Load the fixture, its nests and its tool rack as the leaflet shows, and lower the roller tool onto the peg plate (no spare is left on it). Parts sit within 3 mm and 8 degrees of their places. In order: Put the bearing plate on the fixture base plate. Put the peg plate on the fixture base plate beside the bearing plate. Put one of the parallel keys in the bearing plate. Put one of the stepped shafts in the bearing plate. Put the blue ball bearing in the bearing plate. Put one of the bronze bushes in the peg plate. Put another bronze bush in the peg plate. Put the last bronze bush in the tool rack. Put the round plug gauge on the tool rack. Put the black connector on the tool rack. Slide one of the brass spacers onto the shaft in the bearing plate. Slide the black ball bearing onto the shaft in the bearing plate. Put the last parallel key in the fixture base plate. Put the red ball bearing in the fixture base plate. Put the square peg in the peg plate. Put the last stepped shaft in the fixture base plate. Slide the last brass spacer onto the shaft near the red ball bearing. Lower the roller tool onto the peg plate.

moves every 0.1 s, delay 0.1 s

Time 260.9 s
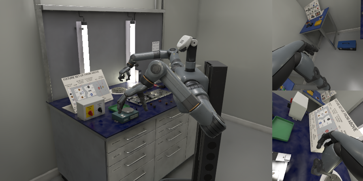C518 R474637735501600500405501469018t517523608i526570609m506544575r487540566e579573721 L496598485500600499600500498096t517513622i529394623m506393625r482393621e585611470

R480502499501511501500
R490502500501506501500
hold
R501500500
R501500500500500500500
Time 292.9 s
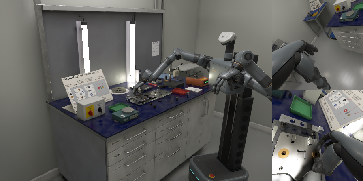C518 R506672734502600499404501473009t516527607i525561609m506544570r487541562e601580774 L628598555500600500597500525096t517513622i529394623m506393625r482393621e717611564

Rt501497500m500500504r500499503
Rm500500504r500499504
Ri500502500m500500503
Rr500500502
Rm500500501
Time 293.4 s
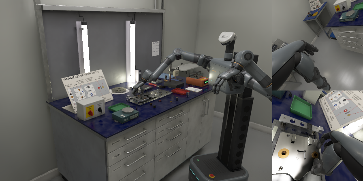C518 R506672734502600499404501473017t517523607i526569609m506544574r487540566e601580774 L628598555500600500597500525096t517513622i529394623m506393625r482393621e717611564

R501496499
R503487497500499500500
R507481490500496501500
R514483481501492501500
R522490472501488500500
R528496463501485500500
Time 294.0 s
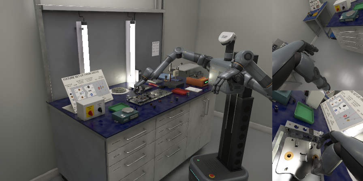C518 R509665730501600499405501467017t517523607i526569609m506544575r487540566e603577776 L627598555500600500597500525096t517513622i529394623m506393625r482393621e717611564

R530500459500484501500
R531504458500483501500
R531509459500484500500e496500494
R530512460500484500500e494501491
R525512466500487500500
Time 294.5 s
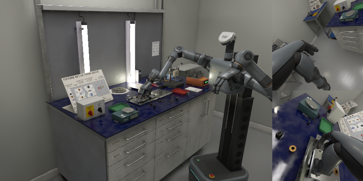C518 R525666709500600501419500442017t517523607i526569609m506544575r487540566e603576775 L628597555500600499597500525096t517513622i529394623m506393625r482393621e717611564

R519513475500490500500
R512509484499493500500
hold
hold
R500500501
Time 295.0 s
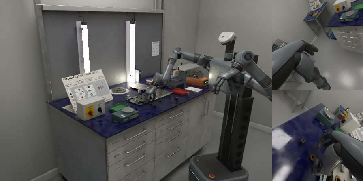C518 R534671697500600500430500429017t517523607i526569609m506544575r487540566e601578772 L627598555500600500597500525096t517513622i529394623m506393625r482393621e717611564

hold
hold
R498508501
R496515502
R497516502
R499511501
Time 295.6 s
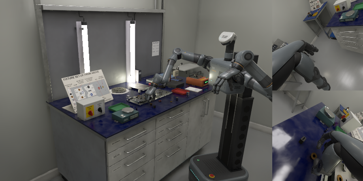C518 R533675697500600500430500429017t517523607i526569609m506544575r487540566e600580772 L628598555500600500597500525096t517513622i529394623m506393625r482393621e717611564

R501507500
R500503500
R500502500
hold
hold
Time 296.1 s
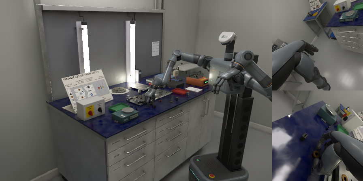C518 R533678697500600500430500429017t517523607i526569609m506544575r487540566e600583772 L628598555500600500597500525096t517513622i529394623m506393625r482393621e717611564

hold
Rt500505500i499495500
hold
Ri499495500
Ri499495500
Rt500501500i499495500
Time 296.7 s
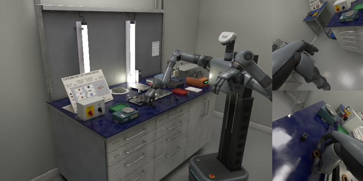C518 R533678697500600500430500429010t517527608i526565609m506544575r487540566e600583772 L628598555500600500597500525096t517513622i529394623m506393625r482393621e717611564

Rt500502500i499495500
Rt500500499i500499499
Rt501503498i500496497m500500498r500500498
Rt501507497i499493496m500500497r500500497
Rt501508497
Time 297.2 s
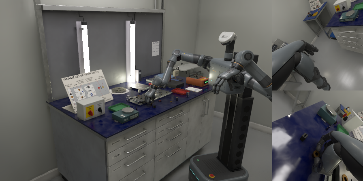C518 R533678697500600500430500429008t517528607i525561609m506544574r487540566e600583772 L628598555500600500597500525096t517513622i529394623m506393625r482393621e717611564

R500498500t501508498i499493497m500500497r500500497
R500497500t501504499i500496499m500500497r500500497
R500494500t501502500i500498500m500500497
R500491500m500500497r500500497
R501489500m500500497r500501498
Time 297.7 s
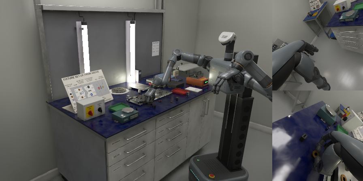C518 R532677697500600500430500429005t517530607i525559609m506544569r487540561e600582772 L627598555500600500597500525096t517513622i529394623m506393625r482393621e717611564

R501487500i500497499m500500497r500501498
R500489500r500501499e502489498
hold
hold
hold
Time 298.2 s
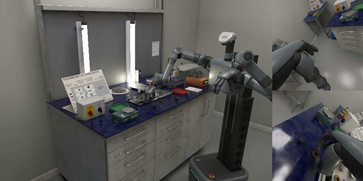C518 R532672697499600500430500429005t517530607i525559609m506544566r487542559e601578772 L628598555500600500597500525096t517513622i529394623m506393625r482393621e717611564

hold
R493494502500501499500
R485488504500502499500
R476483505500502500500
R470483507500503499500
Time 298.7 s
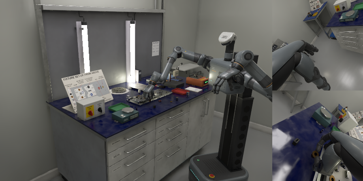C518 R528669699501600500428500430005t517529607i525559609m506544566r487542559e600575770 L628597555500600499597500525096t517513622i529394623m506393625r482393621e717611564

R461482508500504499500
R456484510500504499500m500500501r500500501
R453489511499505499500
R454496511499505499500m500500502
R462501509500504499500m500500502r500500501
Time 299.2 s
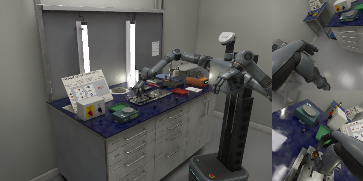C518 R506661704502600499423501436005t517529607i525559609m506544566r487542559e596580763 L628598555500600499597500525096t517513622i529394623m506393625r482393621e717611564

R472504506500503500500m500500502r500500502e491518477
R485503503
Rm500500501
hold
hold
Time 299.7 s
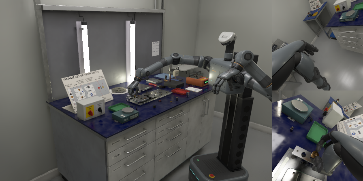C518 R496662706503600499421502439005t517529607i525559609m506544569r487542561e592588754 L627598555500600500597500525096t517513622i529394623m506393625r482393621e717611564

Rm500500498r500500498
hold
R498503502500500498500r500500498
R495508504500500494500m500501498
R495512503500500492500
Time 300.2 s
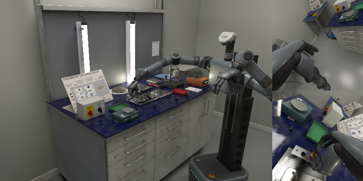C518 R495663707505600499421503439005t517529607i525559609m506544567r487542559e592589754 L628598555500600500597500525096t517513622i529394623m506393625r482393621e717611564

R496513501500500493500r500500499
R498510501500500495500
R500506500
R500502500
R499501500
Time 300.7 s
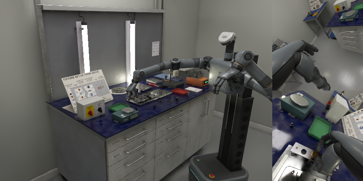C518 R494668707514599499422510439006t517530607i525559609m506545566r487542558e590598742 L627598555500600500597500525096t517513622i529394623m506393625r482393621e717611564

R498501501500500501500
R498500500500500502500
R499499500501500505500
R500499500500500507500t501503499
R502500500500500507500t501505498i500496498
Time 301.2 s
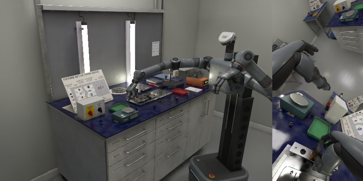C518 R494668708509600500421507439005t517529607i525559609m506545566r487542558e590597744 L628598555500600500597500525096t517513622i529394623m506393625r482393621e717611564

R503501500500500506500
R503502500499500504500
Rm500500499r500501499
hold
hold
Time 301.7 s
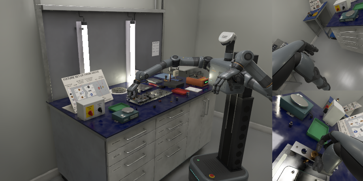C518 R494669707502600498421500439005t517530607i525559609m506545565r487542558e591594753 L628598555500600500597500525096t517513622i529394623m506393625r482393621e717611564

hold
Rt501504499
R501500501
hold
Rt502505499i500495498
